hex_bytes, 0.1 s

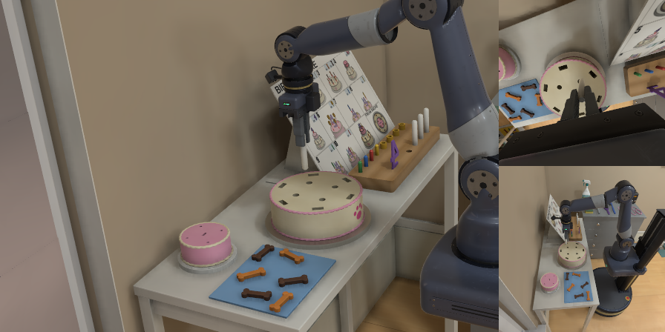R 47 713 1691, 0 100 0, 51 0 86, 13. Base. Camera 1740, -4 41 91, 99 11 0

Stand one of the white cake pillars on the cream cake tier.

7D46FD828800800800E5A800800800
